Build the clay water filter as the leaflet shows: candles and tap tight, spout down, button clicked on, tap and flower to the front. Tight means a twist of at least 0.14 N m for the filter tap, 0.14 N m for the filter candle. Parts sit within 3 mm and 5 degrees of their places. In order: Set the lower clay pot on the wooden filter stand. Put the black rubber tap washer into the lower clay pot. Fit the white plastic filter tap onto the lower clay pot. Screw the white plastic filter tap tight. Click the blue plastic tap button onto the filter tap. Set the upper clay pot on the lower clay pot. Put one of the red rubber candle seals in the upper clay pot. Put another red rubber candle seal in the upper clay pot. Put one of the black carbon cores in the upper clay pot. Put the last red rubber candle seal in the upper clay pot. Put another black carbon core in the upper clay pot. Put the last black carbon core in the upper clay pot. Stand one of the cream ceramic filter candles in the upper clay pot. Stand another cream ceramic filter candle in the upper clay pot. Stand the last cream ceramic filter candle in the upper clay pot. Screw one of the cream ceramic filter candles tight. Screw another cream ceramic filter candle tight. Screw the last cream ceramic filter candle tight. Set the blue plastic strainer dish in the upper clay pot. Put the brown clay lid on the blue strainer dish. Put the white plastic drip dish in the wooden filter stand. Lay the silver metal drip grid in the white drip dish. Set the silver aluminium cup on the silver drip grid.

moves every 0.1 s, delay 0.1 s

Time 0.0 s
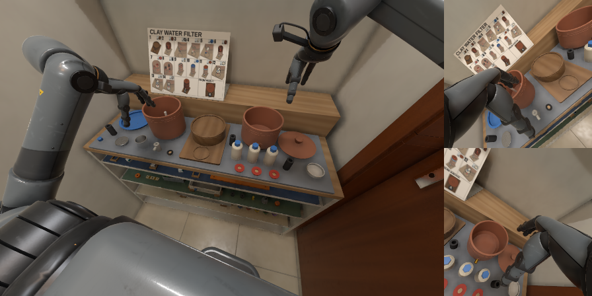C550 R553557356497600498533503594096t517487622i529606624m506607625r482607621e607531272 L431577353498600501466500406096t517513622i529394623m506393625r482393621e391589271 E520550

hold
E509499
E531495
E563490
E596485
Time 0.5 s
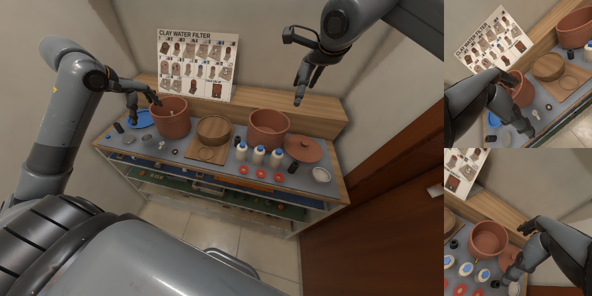C549 R567558350496600499543503590096t517487622i529606624m506607625r482607621e611532260 L445578360498600501456500410096t517513622i529394623m506393625r482393621e397590283 E527549

E623481
E639479
E642479
E633480
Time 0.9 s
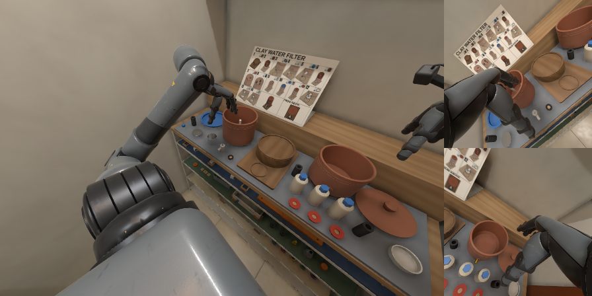C544 R622559295496600501585503552096t517487622i529606624m506607625r482607621e610534195 L525580370499600502414500449096t517513622i529394623m506393625r482393621e442592331 E559544

E612483
E581488
hold
hold
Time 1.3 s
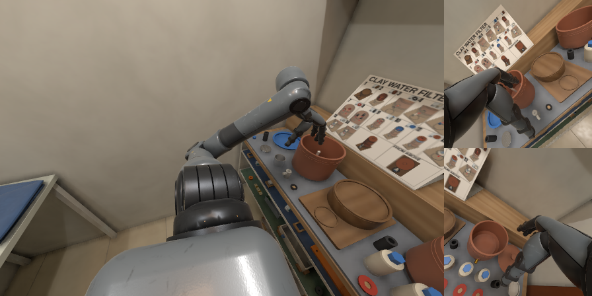C540 R638561242497600502599503514096t517487622i529606624m506607625r482607621e588535155 L579581348500600502401500487096t517513622i529394623m506393625r482393621e488593346 E583540

hold
hold
hold
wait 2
L500500497500501500500r500501500
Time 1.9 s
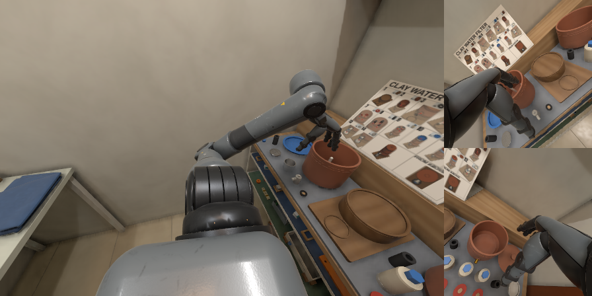C540 R638561238497600502599503512096t517487622i529606624m506607625r482607621e586535153 L582581347500600502401500489096t517513622i529394623m506393625r482393621e491593346 E584540

L501500494501503500500t500498501i500502501m500502500r500502500
L502499490501506499500t500496501m500501500
L503498485501509499500t500498501m500502500r500502500
L504499480502512499500t500495502i500502501m500503500r500503500
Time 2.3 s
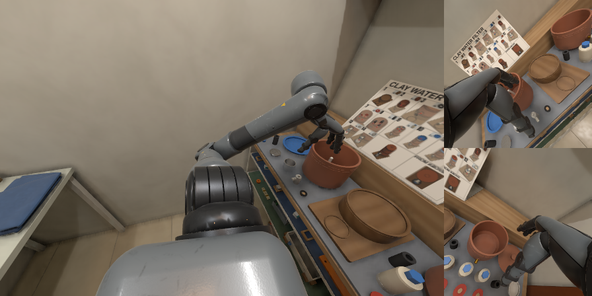C540 R638561238497600502599503512096t517487622i529606624m506607625r482607621e586535153 L582581342501600504400501498096t517510623i529396624m506394625r482395621e491593346 E584540

L505499476503513499500t500490503i500505502m500504501r500505500
L505499474502514499500t500497501i500505501m500504500
L504498474502515498500t500497501i500502501m500501500r500504500
L504498474502516498500t500489502i500506501m500504500r500504500
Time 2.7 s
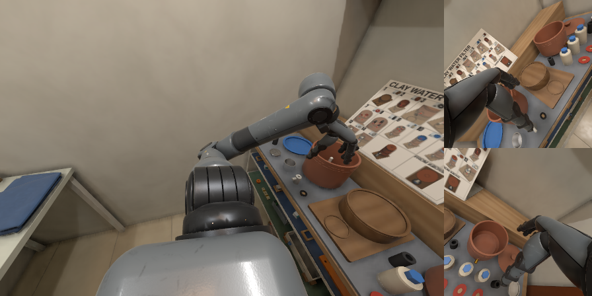C540 R638561239497600502599503512096t517487622i529606624m506607625r482607621e586535153 L585580331504600507402503520088t517504624i528401625m506399625r483400621e494593347 E584540

L504499473503516499500t500499499i500502499r500504500
L505499473503515499500t500500499i500502499m500504500r500504500
L505498473502515499500i500500499m500504500r500505500
L505499474502515499500t500500499i500503500m500504500r500505500
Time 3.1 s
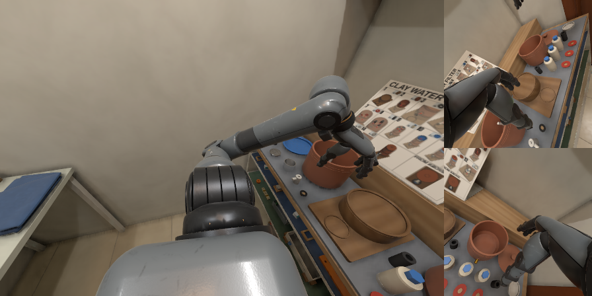C540 R638561239497600502599503512096t517487622i529606624m506607625r482607621e586535153 L587580320508599510410503543082t517501624i528404625m506403625r483406621e498591348 E584540

L505499474502515498500t500498500i500505500m500504500r500505500
L505498474502515498500t500497500m500504500r500504500
L505498474502515498500t500497500i500504500m500504500r500505500
L504499473502515499500i500504500m500505500
